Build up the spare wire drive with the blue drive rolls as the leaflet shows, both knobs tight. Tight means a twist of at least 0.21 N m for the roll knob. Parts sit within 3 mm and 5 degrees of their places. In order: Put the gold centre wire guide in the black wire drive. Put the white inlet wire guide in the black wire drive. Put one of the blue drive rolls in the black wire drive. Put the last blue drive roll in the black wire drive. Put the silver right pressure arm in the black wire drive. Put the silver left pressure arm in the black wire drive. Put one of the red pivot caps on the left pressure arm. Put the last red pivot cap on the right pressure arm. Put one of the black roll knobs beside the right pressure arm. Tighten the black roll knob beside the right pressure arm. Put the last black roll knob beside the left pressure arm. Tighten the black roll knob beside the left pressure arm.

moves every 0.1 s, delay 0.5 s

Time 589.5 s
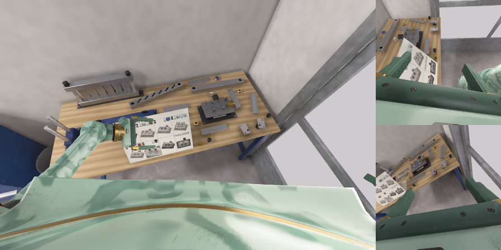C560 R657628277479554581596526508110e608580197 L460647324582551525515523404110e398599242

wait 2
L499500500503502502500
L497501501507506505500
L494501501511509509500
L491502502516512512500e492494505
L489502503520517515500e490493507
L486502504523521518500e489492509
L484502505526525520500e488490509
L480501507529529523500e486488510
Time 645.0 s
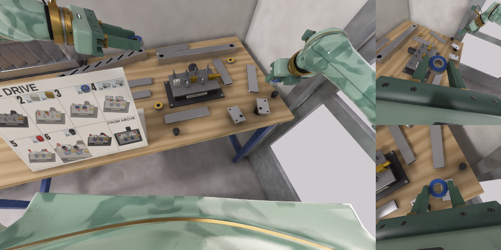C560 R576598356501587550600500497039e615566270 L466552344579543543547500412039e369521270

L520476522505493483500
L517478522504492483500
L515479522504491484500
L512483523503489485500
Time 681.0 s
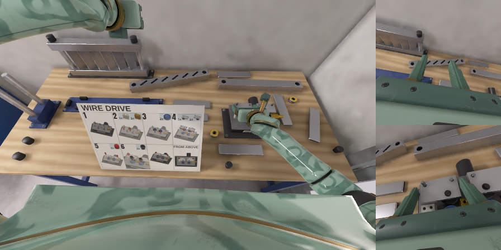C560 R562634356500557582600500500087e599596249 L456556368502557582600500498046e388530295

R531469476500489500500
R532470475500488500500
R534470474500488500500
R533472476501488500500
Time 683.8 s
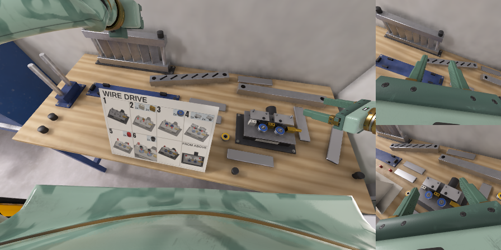C560 R602597325461557572588500547087e636523228 L456556368502557582600500498046e388530296

B497481581
B496480581
B496480581
B497481580
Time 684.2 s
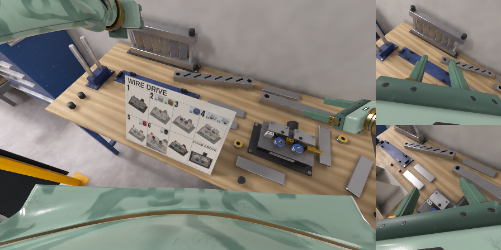C560 R602598325461557572588500547087e636524228 L456556368502557582600500498046e388530295

B497482577
B497482575
B497483572
B497484567
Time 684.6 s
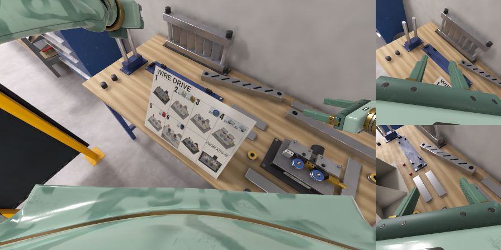C560 R602598325461557572588500547087e636523228 L456556368502557582600500498046e388530295

B497485561
B497487555
B497488549
B498490542
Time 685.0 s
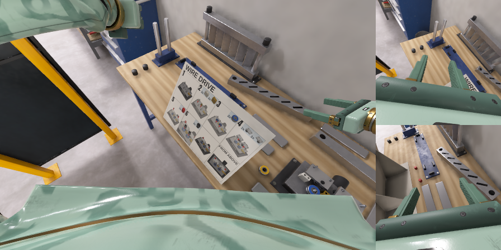C560 R602598325461557572588500547087e636523228 L456556368502557582600500498046e388530295

B498492534
B499494526
B499496518
B499498510
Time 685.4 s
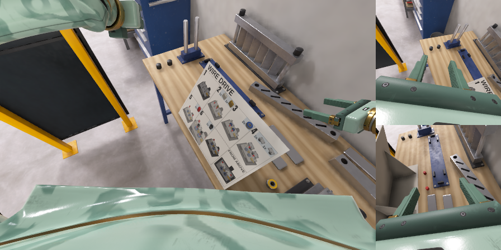C560 R602598325461557572588500547087e636523228 L456556368502557582600500498046e388530295

hold
hold
hold
R491509502500501500500
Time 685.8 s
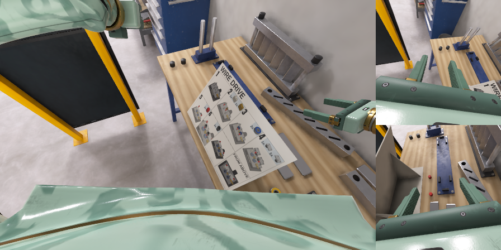C560 R602598325461557572588500547087e636523228 L456556368502557582600500498046e388530295

R483519504500503500500
R481525505500503500500
R483527504500502500500
R484530503500502500500
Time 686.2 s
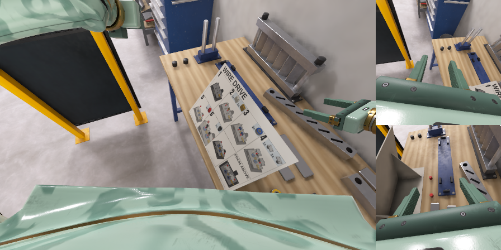C560 R602598325461557572588500547087e636523228 L456556368502557582600500498046e388530295

R482535504500503500500e498525521
R479540504501503500460
R478541506501503500460
R480546503499503500460
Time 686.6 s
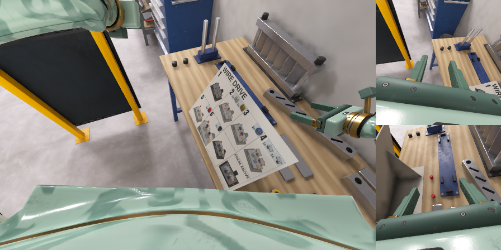C560 R595608327464558573590500544087e636533233 L456556368502557582600500498046e388530295

R482545503500503500483
R483544503500503500500
R486540502
R490532501500502500500
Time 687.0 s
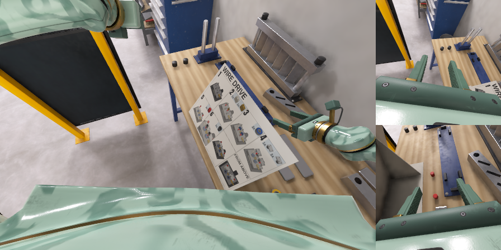C560 R586625329467557575592500540047e634546243 L456556368502557582600500498046e388530295

R495519500e492513507
R499506499
hold
hold
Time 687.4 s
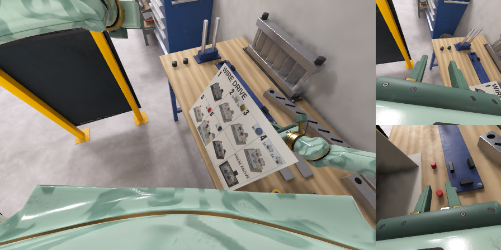C560 R578643331469557576593500537030e628561250 L456556368502557582600500498046e388530295

hold
hold
R499507506
R497514511499500499500
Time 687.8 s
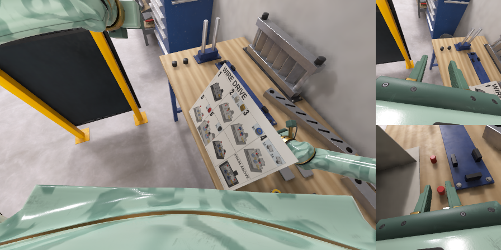C560 R577649331470557577593500536030e626565251 L456556368502557582600500498046e388530295

R497516509
R499514505
R499513502
R499512501
R500507500
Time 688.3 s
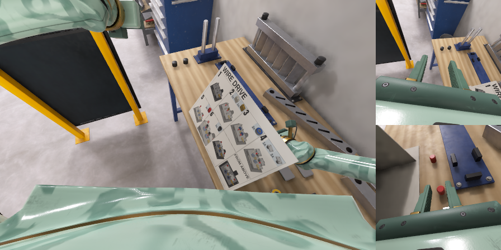C560 R577651333470557577593500536030e624567254 L456556368502557582600500498046e388530296

R500502500
hold
R500499500500500500470
hold
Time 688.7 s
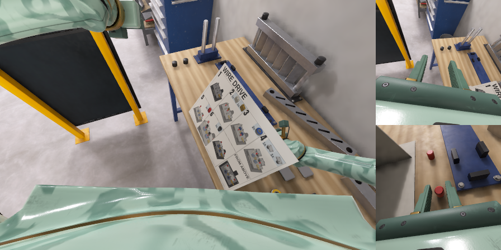C560 R576657336471558576593500536030e620572255 L456556368502557582600500498046e388530295

hold
hold
hold
hold
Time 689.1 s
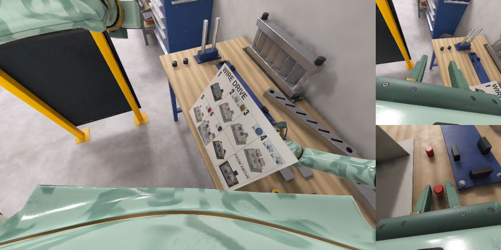C560 R576658336471558576593500536027e620573255 L456556368502557582600500498046e388530295

R500489500
R502478497500501500500
R511474485500504500500
R519473472500507501500
R524476463501509501500
R525480460501510500500
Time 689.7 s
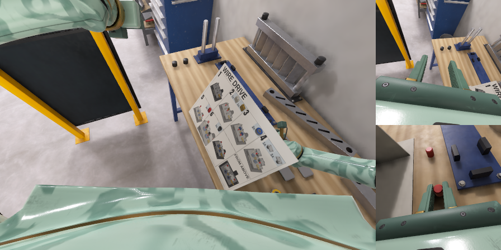C560 R576656336471558576593500536019e621571255 L456556368502557582600500498046e388530295

R525482459500510500500
R524484457500510500500
R523485455501510500500
R521485455501510500500
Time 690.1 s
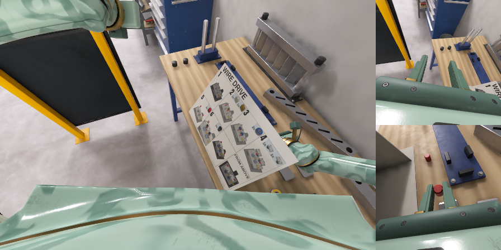C560 R582646327477558578596500528019e627563250 L456556368502557582600500498046e388530295

R520487454500510500500
R519488453500510500500
R518488453501509500500
R517489452501509500500
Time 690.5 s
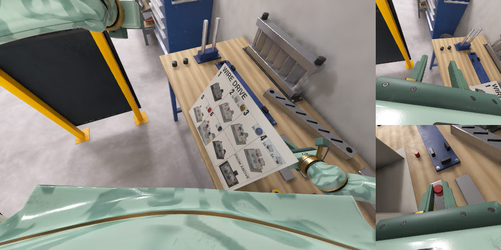C560 R594638306491558581599500511019e634549236 L456556368502557582600500498046e388530295

R516490451501510500500
R516491451500510500500
R514492450500509500500
R513493450501509500500
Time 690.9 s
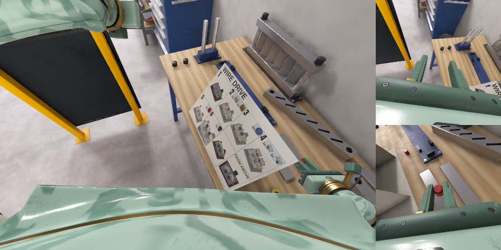C560 R603632286503558581600500497019e636538230 L456556368502557582600500498046e388530295

R512495449501509500500
R511498450500509500500
R508503457500507500500
R506507467501505500500
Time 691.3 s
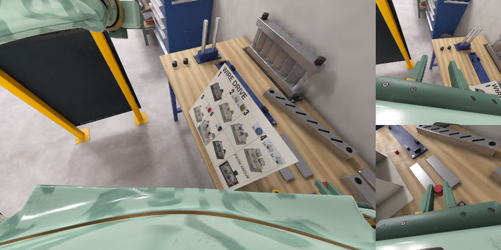C560 R610628265515558580598500482019e636533228 L456556368502557582600500498046e388530295

R503505482501503500500
R500502493
hold
hold
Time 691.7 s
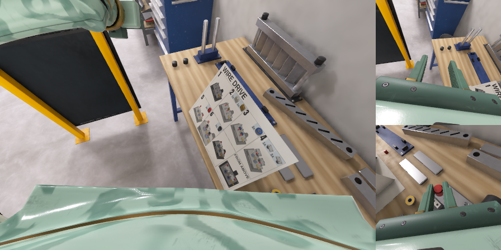C560 R615627244524558578595500470019e636537226 L456556368502557582600500498046e388530295

R505502512
R509504524499500500500
R510505527
R509505525
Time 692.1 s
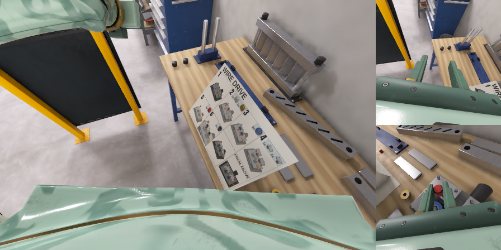C560 R615629239527557578595500468019e636541225 L456556368502557582600500498046e388530295

R506505516
R502504506
R500505501
R499506501
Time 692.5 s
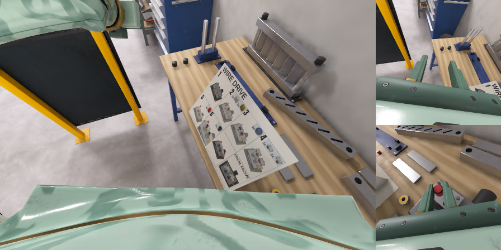C560 R618630248527558577595500468019e636538226 L456556368502557582600500498046e388530295

R499509501
R500510499
R500506499
hold
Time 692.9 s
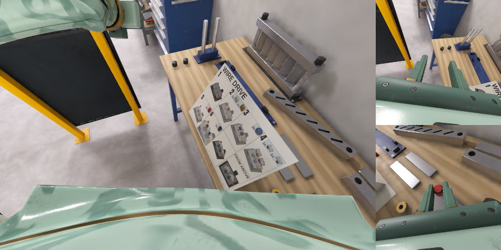C560 R620633252526558577595500468019e636538227 L456556368502557582600500498046e388530295

hold
hold
R500503499
R500505499
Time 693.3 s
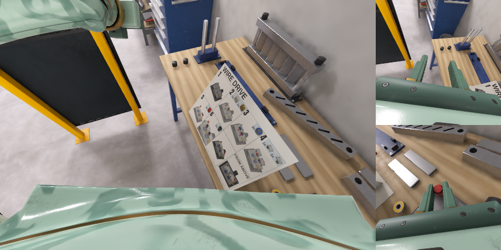C560 R620636252526558577595500468019e636541227 L456556368502557582600500498046e388530295

R500507499
R500508499
hold
R500509499
hold
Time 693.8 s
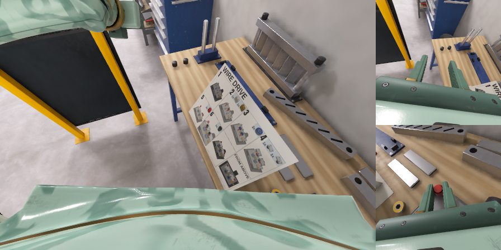C560 R620636252527557578595499468019e636542227 L456556368502557582600500498046e388530295

hold
R500505499
R500502499
R500499499
R500498499
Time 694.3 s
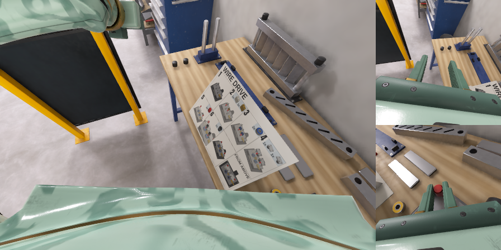C560 R620636252527556578595499468019e636543227 L456556368502557582600500498046e389530296

R500497499
hold
R500497499500500500500
hold
R500497499500500500515
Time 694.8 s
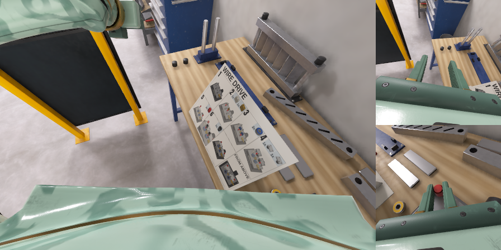C560 R620636252526558577595500468019e635541227 L456556368502557582600500498046e388530295

hold
hold
R499500499
hold
hold
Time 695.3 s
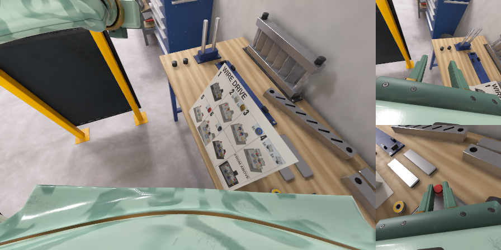C560 R620636252526558577595500468030e636541227 L456556368502557582600500498046e388530295

hold
hold
hold
R500501499
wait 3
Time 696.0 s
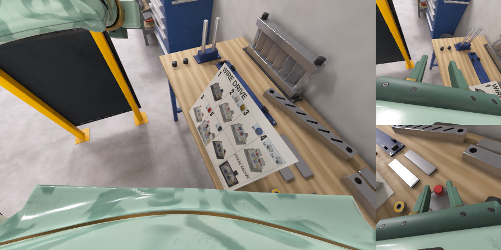C560 R620636252526558577595500468034e636541227 L456556368502557582600500498046e388530295

R500482500
R499467504
R493473521499497500500
R487486540498494500500e500478499 Le500499500
R485496549498492501500
